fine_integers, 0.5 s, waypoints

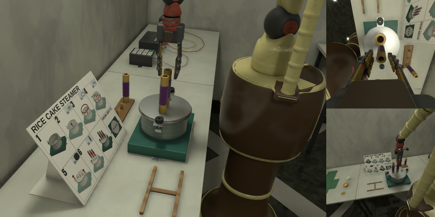R 404 204 303, -1 0 -100, 99 11 -1, 49. Base. Camera 141 1211 760, 22 -83 -51, -95 -30 6
40429,20415,30280,-20879,-23305,75,4854,0,0,0

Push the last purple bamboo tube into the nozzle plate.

42684,18186,36461,-20894,-23335,172,5250,0,4,0
